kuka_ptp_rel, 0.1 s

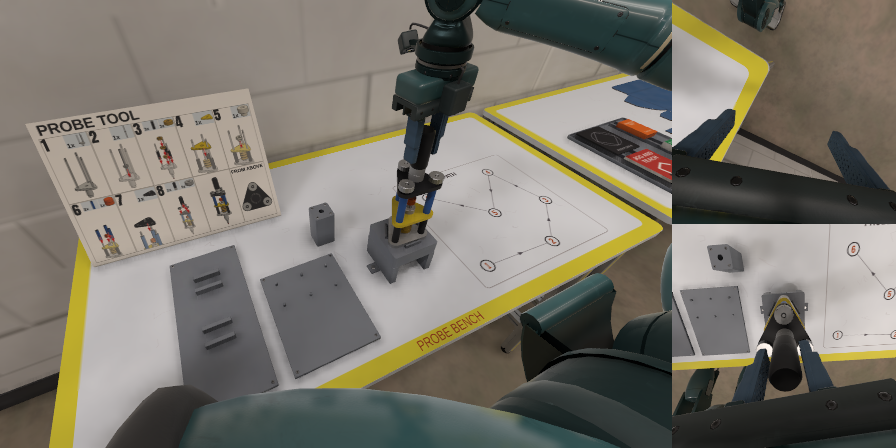R joints 110 67 -99 104 100 -98 -152, 430 -344 1081, 0 0 -100, 16 -99 0, 36. L joints 93 96 -99 136 -94 86 -123, 278 360 968, 0 -1 -100, -29 96 -1, 110. Torso joints 424. Base. Head -26 46. Camera 102 -35 1353, 63 -30 -72, -43 -90 0

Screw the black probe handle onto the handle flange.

R: PTP_REL {A1 -0.01, A2 -0.02, A3 0.02, A4 -0.03, A5 0.01, A6 -0.03, A7 0.22}
R: GRIP(0.3)
